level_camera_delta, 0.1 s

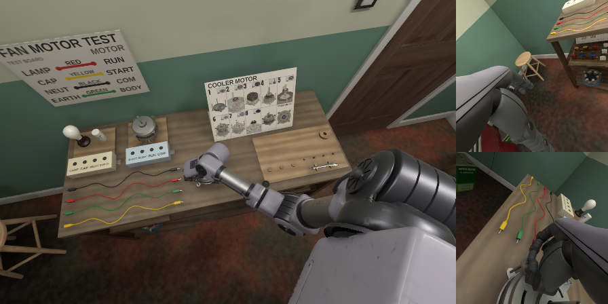R -141 874 281, 1 100 -1, -100 1 -6, 0, tips 16 40 106, 21 49 108, 5 45 63, -12 43 56, -28 41 50. L -314 756 -351, 0 100 0, 91 0 -42, 96, tips 15 12 123, 26 -105 124, 5 -106 125, -16 -106 122, -40 -102 103. Base. Head -57 65. Camera 953, 0 91 42, 100 0 0

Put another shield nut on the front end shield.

R501502501501549500500t501504499i500496498m500500500r500500500l500500500 L500500500t500500500i500500500m500500500 B500500500
